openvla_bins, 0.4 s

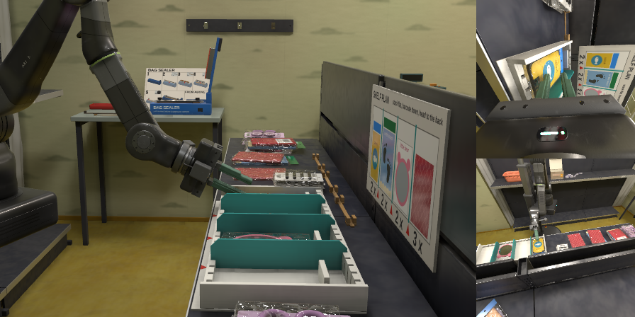R 11 59 1097, 90 42 6, 43 -88 -21, 22. Base. Camera 342, 0 -98 -22

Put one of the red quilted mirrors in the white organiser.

126 104 137 128 127 129 50 128 128 128
